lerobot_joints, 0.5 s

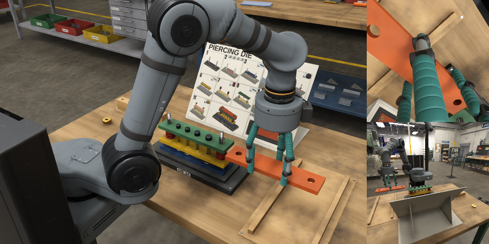R joints 84 -47 16 104 -20 69 37, 347 -358 142, 1 -2 -100, -100 3 -1, 82. Torso joints 760. Base. Camera -294 -560 686, 69 50 -53, 57 -82 -3
{"j1.pos": 83.7, "j2.pos": -47.4, "j3.pos": 15.7, "j4.pos": 104.3, "j5.pos": -19.8, "j6.pos": 69.3, "j7.pos": 36.6, "grip.pos": 64, "t1.pos": 760.0, "forward.pos": 0.0, "left.pos": 0.0, "turn_left.pos": 0.0}

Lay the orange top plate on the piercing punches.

{"j1.pos": 77.8, "j2.pos": -58.9, "j3.pos": 1.1, "j4.pos": 112.6, "j5.pos": -22.2, "j6.pos": 77.5, "j7.pos": 51.0, "grip.pos": 54, "t1.pos": 760.3, "forward.pos": 0.0, "left.pos": 0.0, "turn_left.pos": 0.0}
